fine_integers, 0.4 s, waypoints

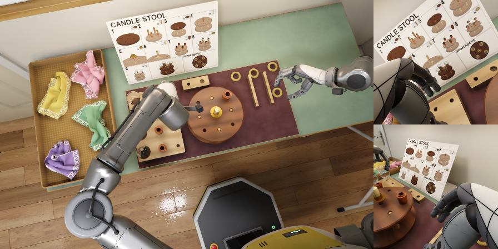R 590 -220 202, -20 54 -82, 94 34 0, 48, tips 13 19 134, 25 83 136, 6 83 135, -11 44 71. L 691 191 174, -1 1 -100, -100 0 1, 55, tips 13 -15 134, 26 -86 135, 6 -86 136, -11 -44 71. Base. Camera 423 217 1087, 17 -6 -98, -30 -95 0
58969,-21960,20236,-14928,-21280,-4724,4792,1336,1881,13400,2532,8290,13550,632,8295,13546,-1068,4359,7100,69064,19081,17405,-22170,22218,164,5548,1264,-1459,13437,2573,-8613,13526,647,-8640,13552,-1085,-4376,7131,0,0,0

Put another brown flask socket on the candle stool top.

58965,-21924,20249,-14929,-21282,-4718,4794,1302,1895,13398,2556,8358,13548,631,8291,13550,-1068,4359,7109,68893,25794,13055,-22203,22215,130,5560,1290,-1428,13434,2572,-8632,13527,645,-8648,13550,-1083,-4376,7141,4,3,-1
